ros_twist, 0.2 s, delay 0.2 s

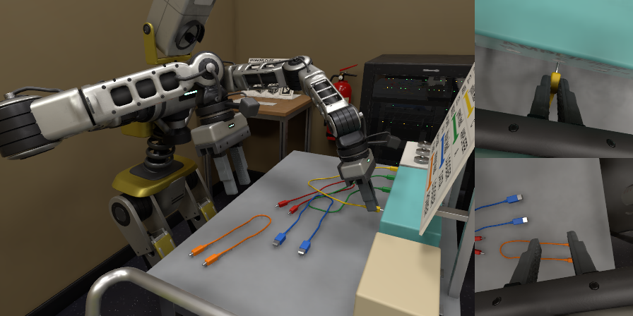R 414 -262 1028, 29 0 -96, 0 -100 0, 36. L 616 11 900, 40 0 -92, 0 -100 0, 11. Base. Camera 701 -727 1292, -49 79 -37, 86 51 -3

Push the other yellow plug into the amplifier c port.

right_twist: {linear: {x: 0.000, y: 0.000, z: 0.000}, angular: {x: 0.00, y: 0.00, z: 0.00}}
right_gripper: {position: 0.036}
left_twist: {linear: {x: 0.004, y: -0.002, z: 0.000}, angular: {x: 0.00, y: 0.00, z: 0.00}}
left_gripper: {position: 0.000}
cmd_vel: {linear: {x: 0.000, y: 0.000}, angular: {z: 0.00}}
